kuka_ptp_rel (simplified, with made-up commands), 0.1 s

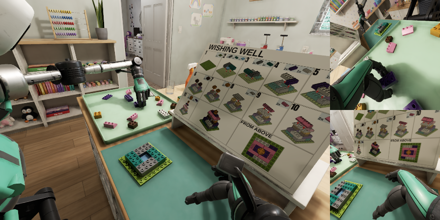R joints 91 108 -84 125 -51 32 -172, 463 -292 64, 0 70 -72, 100 0 0, 96, tips 15 -12 123, 21 106 124, 4 106 125, -13 107 122, -28 104 102. L joints 103 26 -77 28 114 -100 -104, 658 249 21, 0 0 -100, 32 95 0, 44, tips 15 -17 124, 23 -77 125, 6 -76 125, -10 -40 66, -21 -39 60. Torso joints 106. Camera 222 -382 393, 63 62 -48, 72 -70 4

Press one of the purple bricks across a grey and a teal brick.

L: PTP_REL {A1 -0.03, A2 0.23, A3 0.04, A4 0.45, A5 0.03, A6 0.06, A7 0.22}
L: GRIP(42.6)
L: SET_thumb({thumb_x -0.6, thumb_y -1.6, thumb_z 0.0})
L: SET_index({index_x -0.6, index_y 2.7, index_z 0.6})
L: SET_middle({middle_x 0.3, middle_y 2.1, middle_z 0.0})
